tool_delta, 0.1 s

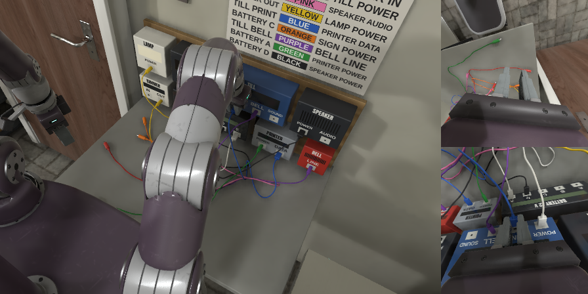R 85 698 715, 17 93 32, -88 0 48, 16. L -364 684 569, 10 99 7, -59 0 81, 23. Base. Camera 896, 5 78 63, 100 -6 0

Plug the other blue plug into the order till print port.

R495500502500500500484 L500500500 B500500500
